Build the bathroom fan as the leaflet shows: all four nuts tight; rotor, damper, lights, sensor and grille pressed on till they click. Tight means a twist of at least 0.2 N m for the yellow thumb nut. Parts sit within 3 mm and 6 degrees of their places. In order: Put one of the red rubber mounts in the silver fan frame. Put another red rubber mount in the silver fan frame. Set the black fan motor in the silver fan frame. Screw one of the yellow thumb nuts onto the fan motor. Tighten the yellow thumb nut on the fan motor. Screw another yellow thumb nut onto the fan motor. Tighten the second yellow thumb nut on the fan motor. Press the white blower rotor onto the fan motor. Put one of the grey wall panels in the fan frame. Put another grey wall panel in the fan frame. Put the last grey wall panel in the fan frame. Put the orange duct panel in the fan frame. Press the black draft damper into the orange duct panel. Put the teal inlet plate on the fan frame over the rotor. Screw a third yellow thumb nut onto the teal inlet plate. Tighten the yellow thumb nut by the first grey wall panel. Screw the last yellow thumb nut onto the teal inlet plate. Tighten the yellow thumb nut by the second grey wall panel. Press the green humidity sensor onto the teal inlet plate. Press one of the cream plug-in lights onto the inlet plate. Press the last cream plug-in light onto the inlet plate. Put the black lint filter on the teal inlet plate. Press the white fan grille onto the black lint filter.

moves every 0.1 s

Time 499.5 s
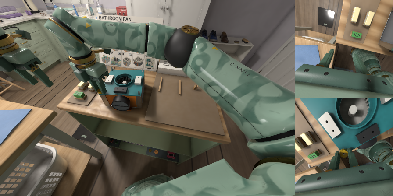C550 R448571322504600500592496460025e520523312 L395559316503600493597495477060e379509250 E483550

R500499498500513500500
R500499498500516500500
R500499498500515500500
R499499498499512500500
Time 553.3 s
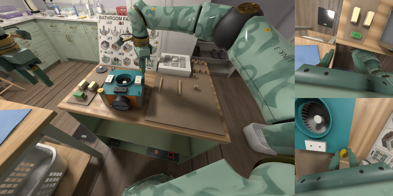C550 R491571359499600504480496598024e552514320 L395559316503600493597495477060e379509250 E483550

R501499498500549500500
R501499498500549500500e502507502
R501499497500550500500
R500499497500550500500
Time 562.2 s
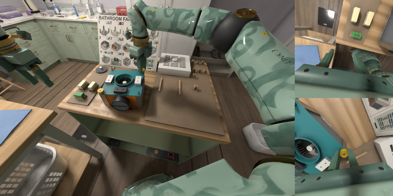C550 R491571359502600504561496579024e552517320 L395560316503600493597495477060e379509250 E483550

R500499498500546500500
R500499497500538500500
R500499497500528500500
R499499497500515500500
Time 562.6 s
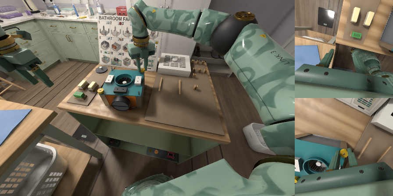C550 R491571360504600503594496535024e552518321 L395560316503600493597495477060e379509250 E483550

hold
hold
R499499497500504500500
R499499497500510500500
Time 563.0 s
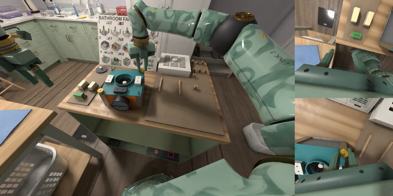C550 R491571360504600503596495528024e552518321 L395560316503600493597495477060e379509250 E483550

R499499497499516500500
R499499497499520500500
R499499497500518500500
R499499497500513500500
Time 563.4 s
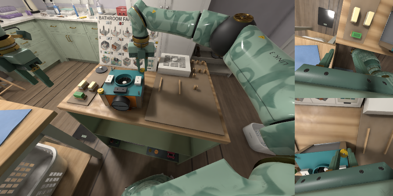C550 R491571360505600502600495502024e552519321 L395560316503600493597495477060e379509250 E483550

R499499497499507500500
hold
hold
R499499497500504500500
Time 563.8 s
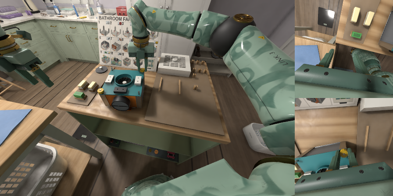C550 R491571360505600501600495496024e552519321 L395560316503600493597495477060e379509250 E483550

R499499497500510500500
R499499497499516500500
R499499497499520500500
R499499497500518500500
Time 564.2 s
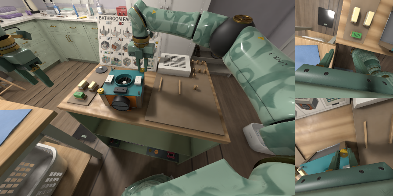C550 R491571360505600500597495474024e552520321 L395560316503600493597495477060e379509250 E483550

R499499497500513500500
R499499497499507500500
hold
hold
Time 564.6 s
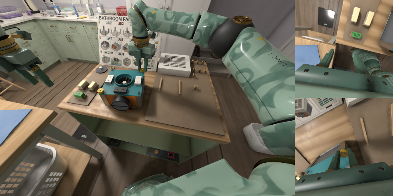C550 R491571360505600500592495462024e552520321 L395560316503600493597495477060e379509250 E483550

R499499497499504500500
R499499497500509500500
R499499497500511500500e500505501
R498499497499509501500
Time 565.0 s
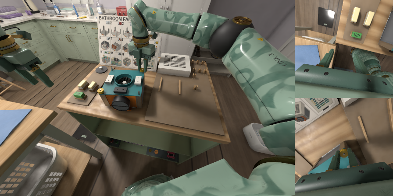C550 R491571360505600500589495454024e553521321 L395560316503600493597495477060e379509250 E483550

R498499497499505501500
hold
hold
R498499497500505500500
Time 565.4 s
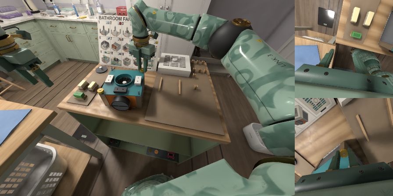C550 R491571360505600499586496448024e553521321 L395559316503600493597495477060e379509250 E483550

R498499497500511500500
R498499497500516500500
R498499497500520501500
R498499497500519501500
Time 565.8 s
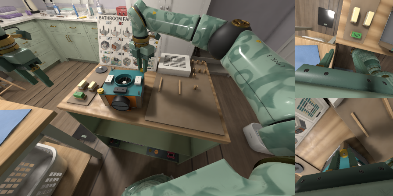C550 R491571360504600498572496431024e553522321 L395559316503600493597495477060e379509250 E483550

R498499498500514501500
R498499498500508501500
hold
hold
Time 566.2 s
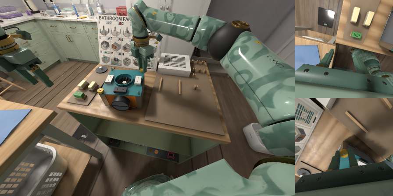C550 R491571360504600498563496422024e553522321 L395559316503600493597495477060e379509250 E483550

R498499498500505500500
R498499497500509500500
R498499497500511501500
R498499497500510501500
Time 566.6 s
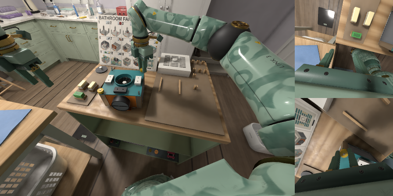C550 R492571360504600498556496418024e553523321 L395559316503600493597495477060e379509250 E483550

R498499497500507501500
hold
hold
hold
hold
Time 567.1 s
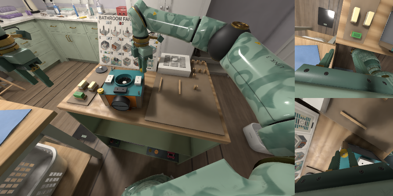C550 R492571360503600498550496413024e553523321 L395559316503600493597495477060e379509250 E483550

hold
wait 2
R498499498499503500500
R498499498499506500500
R498499498500508500500
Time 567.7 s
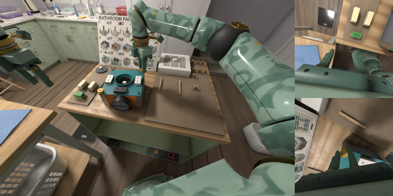C550 R492571360504600497546496411024e552523321 L395559316503600493597495477060e379509250 E483550

R498499497500507501500
R498499497500505501500
hold
hold
hold
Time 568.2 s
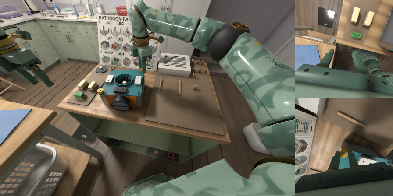C550 R492571360503600497541496409024e553523321 L395559316503600493597495477060e379509250 E483550

hold
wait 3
R498499498499500500514
R498499498499500500512
hold
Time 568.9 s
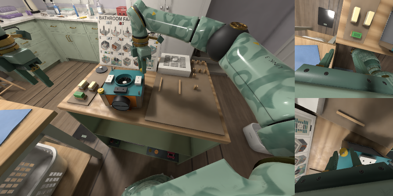C550 R491571359503600496541495409036e552523322 L395559316503600493597495477060e379509250 E483550

hold
hold
R501497499
R500492499
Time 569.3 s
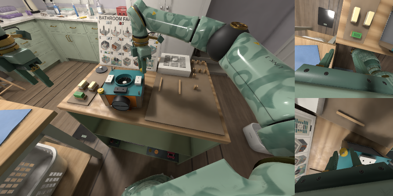C550 R491570359503600496541495409036e552523321 L395559316503600493597495477060e379509250 E483550

R501485499
R502480499500500500505
R511478498500496500500
R521480497500491500500
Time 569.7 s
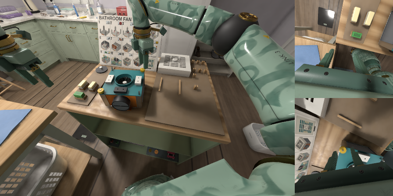C550 R494562359503600497544495410041e554519321 L395559316503600493597495477060e379509250 E483550

R531486496500487500500
R538492495500484500504
R542495494500483500500
R544496494500482500503
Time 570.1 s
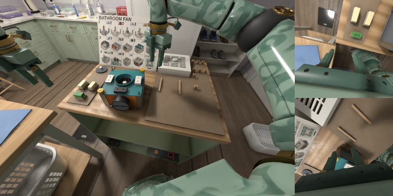C550 R510559357504600498564496423048e569516319 L395559316504600493597495477060e379509250 E483550

R544496494500482500500
R544497494499482500503
R545497494499482500500
R545498495500483500504
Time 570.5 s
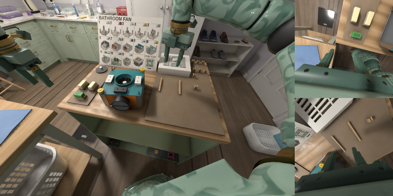C550 R529558355503600499582496442055e586515314 L395559316504600493597495477060e379509250 E483550

R545496495500483500500
R544495494500483499503
R541495494500483499500
R538496495499484499500
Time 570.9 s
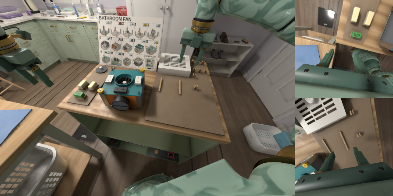C550 R544556353504600500592497461058e600514307 L395559316503600493597495477060e379509250 E483550

R532497495499487500500
R526497496500490500500
R518497498500493500500
R511498499500496499505
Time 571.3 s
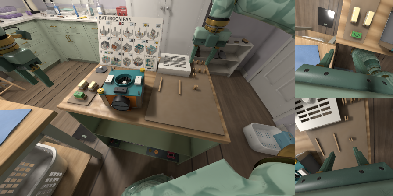C550 R556555352503600500597497477062e607515301 L395559316503600493597495477060e379509250 E483550

R505498499500498499500
R501499499500499500497
R500500499500500500500
hold
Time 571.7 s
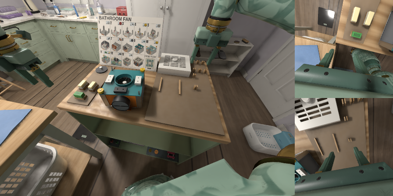C550 R557555351504600500598496478060e607515301 L395559316503600493597495477060e379509250 E483550

R500499500
hold
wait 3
B503500500
B508500500
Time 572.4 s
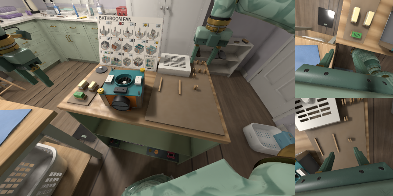C550 R557555352504600500598496478060e607515301 L395559316503600493597495477060e379509250 E483550

B512500500
B516500500
B518500500
B520500500
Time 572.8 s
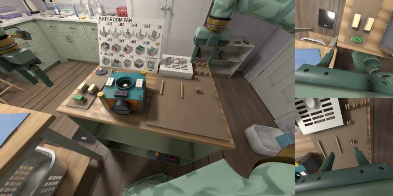C550 R557555352504600500598496478060e607515301 L395559316503600493597495477060e379509250 E483550

B521500500
B521500500
B520500500
B518500500
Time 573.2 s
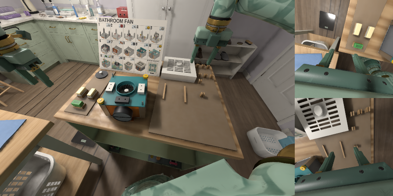C550 R557555352504600500598496478060e607515301 L395559316503600493597495477060e379509250 E483550

B515500500
B511500500
B507500500
hold
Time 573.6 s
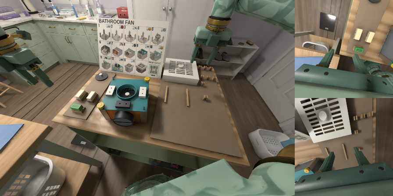C550 R557555352504600500598496478060e607515301 L395559316503600493597495477060e379509250 E483550

hold
hold
hold
hold
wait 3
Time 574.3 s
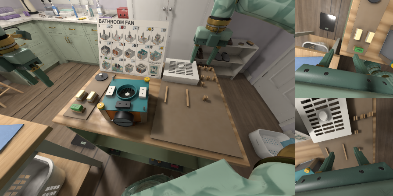C550 R557555352504600500598496478060e607515301 L395559316503600493597495477060e379509250 E483550

L502501499
L505504497
L510508495
L515511494500500500503
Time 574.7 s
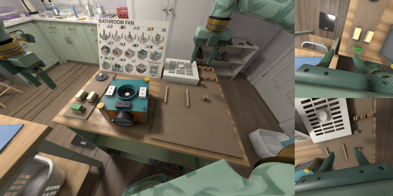C550 R557555352504600500598496478060e607515301 L398562315503600493597495477060e378509250 E483550

L520516492
L524520490500500500495
L525521490
L525521491
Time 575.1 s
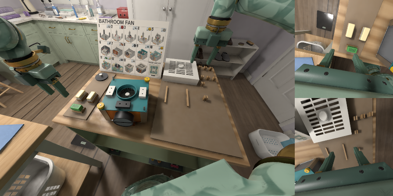C550 R557555352504600500598496478060e607515301 L408570311503600493597496477058e378511250 E483550

L524521491
L521522491
L514521493
L508521495
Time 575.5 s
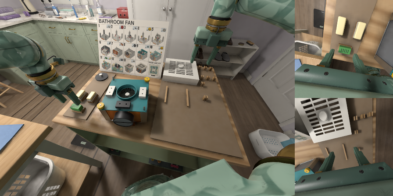C550 R557555352504600500598496478060e607515301 L416580308503600493597496477058e378515252 E483550

L503515497
L501510499
hold
hold
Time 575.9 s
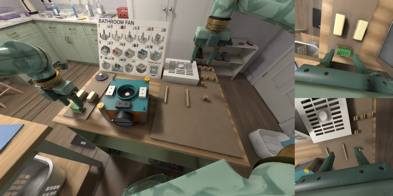C550 R557555352504600500598496478060e607515301 L416583308503600493597495477058e378517252 E483550

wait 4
L500500499
hold
hold
L499502500500500501500
L499505500
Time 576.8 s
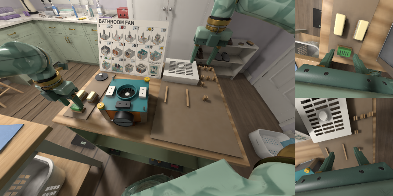C550 R557555352504600500598496478060e607515301 L416584308502600493597496477058e378517253 E483550

L500508500
L500509500
L500509500
L501507500
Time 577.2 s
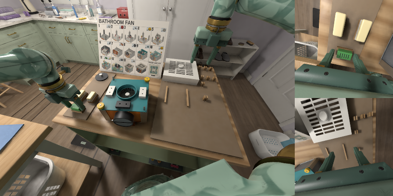C550 R557555352504600500598496478060e607515301 L416588308502600493597496477058e378519253 E483550

L501504499
L500502499
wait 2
L500499500
hold
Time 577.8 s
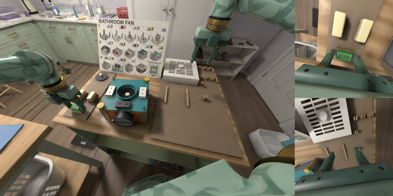C550 R557555352504600500598496478060e607515301 L416589308502600493597496477058e378520253 E483550

L500499500500500500460
L500499500500500500460
L500499499500500500460
L500500499500500500490
L500500499500500500490
L500499500500500500490
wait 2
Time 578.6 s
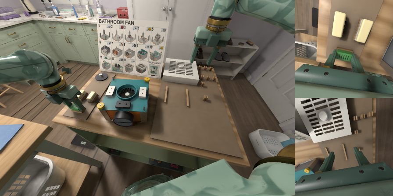C550 R557555352504600500598496478060e607515301 L416589308502600493597496477043e378520253 E483550

L500500499
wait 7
L500499500
L500498500
L500496500
L500494499
L500492499
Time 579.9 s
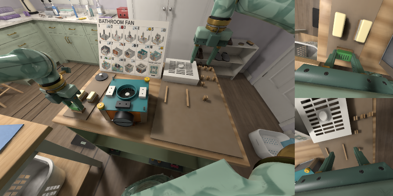C550 R557555352504600500598496478060e607515301 L416588308502600493597496477043e378519253 E483550

L500491500
L501491500
L501490500
L500485499
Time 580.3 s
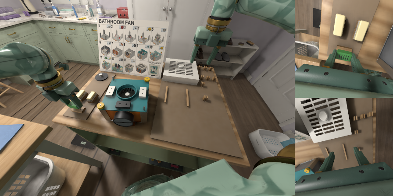C550 R557555352504600500598496478060e607515301 L416584308503600493597496477043e378517253 E483550

L500478499
L500469499
L502462499
L510460498
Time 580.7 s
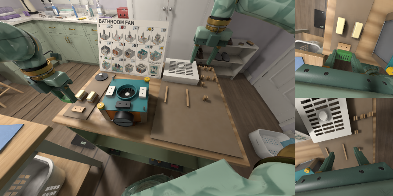C550 R557555352504600500598496478060e607515301 L416572308503600493597496477043e379511251 E483550

L520463496500499500500
L531473495500498500500
L539485494499497500500
L544493494499497500500
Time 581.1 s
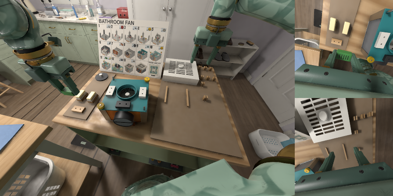C550 R557555352504600500598496478060e607515301 L428560307502600493598496479043e385503254 E483550

L547496494500497500500
L547497493
L547496492500498499500
L546495491500497499500
